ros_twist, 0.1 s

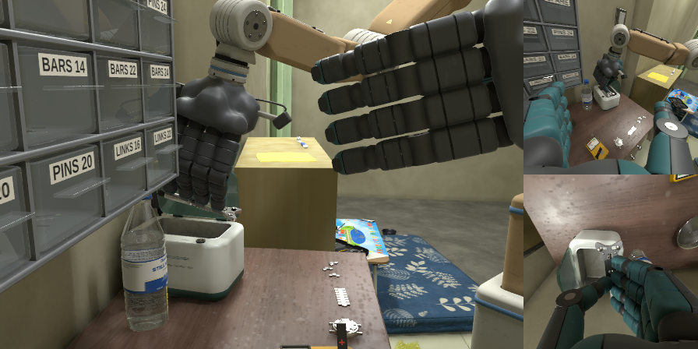R 688 -330 193, 18 -20 -96, 78 63 2, 0, tips 0 -10 179, 43 12 183, 14 12 183, -14 11 183, -43 11 183. L 640 14 342, 6 -97 -24, -99 -9 10, 156, tips 0 97 180, 43 -93 183, 14 -93 183, -14 -93 183, -43 -93 183. Camera 1039 292 361, -60 -77 -20, -79 61 0

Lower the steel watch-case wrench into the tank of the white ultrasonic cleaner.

right_twist: {linear: {x: 0.056, y: -0.094, z: -0.026}, angular: {x: -0.27, y: 0.17, z: 0.31}}
right_gripper: {position: 0.000}
right_thumb: {thumb_x: 0.000, thumb_y: 0.000, thumb_z: 0.000}
right_index: {index_x: 0.000, index_y: 0.000, index_z: 0.000}
right_middle: {middle_x: 0.000, middle_y: 0.000, middle_z: 0.000}
right_ring: {ring_x: 0.000, ring_y: 0.000, ring_z: 0.000}
right_little: {little_x: 0.000, little_y: 0.000, little_z: 0.000}
left_twist: {linear: {x: 0.000, y: 0.000, z: 0.000}, angular: {x: 0.00, y: 0.00, z: 0.00}}
left_gripper: {position: 0.156}
left_thumb: {thumb_x: 0.000, thumb_y: 0.000, thumb_z: 0.000}
left_index: {index_x: 0.000, index_y: 0.000, index_z: 0.000}
left_middle: {middle_x: 0.000, middle_y: 0.000, middle_z: 0.000}
left_ring: {ring_x: 0.000, ring_y: 0.000, ring_z: 0.000}
left_little: {little_x: 0.000, little_y: 0.000, little_z: 0.000}
